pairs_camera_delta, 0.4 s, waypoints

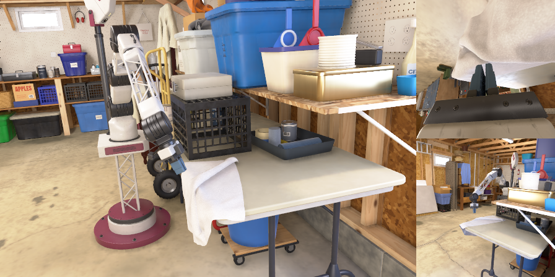R -107 120 1262, 46 88 12, 30 -28 91, 5. Camera 1270, -6 -96 -27

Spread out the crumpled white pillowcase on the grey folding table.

position x=+95 y=+37 z=-81 rotation rx=+0.6 ry=-5.1 rz=+4.0 grip=-5
